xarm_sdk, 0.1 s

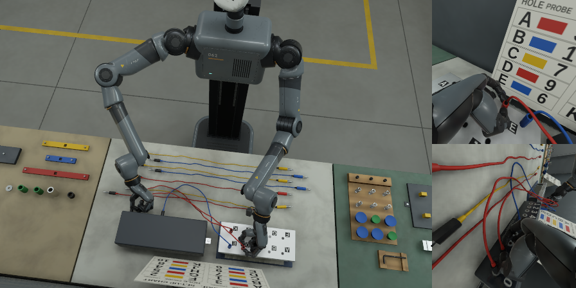R 666 -300 38, 75 -20 -62, 9 97 -21, 2, tips 17 32 107, 25 55 109, 6 45 64, -14 43 56. L 767 137 102, 41 -61 -68, -74 -65 14, 2, tips 17 -33 107, 25 -57 109, 6 -45 63, -14 -43 56. Base. Camera 965 22 1394, -44 -3 -90, -12 99 3
right.set_servo_cartesian([666.3, -300.4, 38.3, -161.3, 48.8, -170.8])
right.set_gripper_position(19)
right.move_thumb(16.9, 31.5, 107.4)
right.move_index(24.7, 55.3, 109.2)
right.move_middle(5.6, 45.0, 63.5)
right.move_ring(-13.6, 43.2, 56.5)
left.set_servo_cartesian([766.9, 137.3, 101.5, 168.5, -45.7, -40.3])
left.set_gripper_position(13)
left.move_thumb(16.7, -32.8, 107.5)
left.move_index(24.8, -56.7, 108.9)
left.move_middle(5.6, -45.1, 63.1)
left.move_ring(-13.6, -42.8, 56.2)
base.move(0.0, 0.0, 0.0)

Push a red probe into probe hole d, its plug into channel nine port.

right.set_servo_cartesian([675.8, -300.3, 37.2, -161.2, 48.8, -170.6])
right.set_gripper_position(0)
right.move_thumb(21.2, 54.5, 95.7)
right.move_index(23.7, 34.4, 94.1)
right.move_middle(5.6, 45.0, 63.4)
right.move_ring(-13.5, 43.3, 56.5)
left.set_servo_cartesian([769.0, 137.0, 86.9, 167.9, -45.0, -39.8])
left.set_gripper_position(0)
left.move_thumb(21.5, -55.0, 95.7)
left.move_index(22.8, -36.6, 94.0)
left.move_middle(5.6, -45.1, 63.0)
left.move_ring(-13.4, -42.2, 56.4)
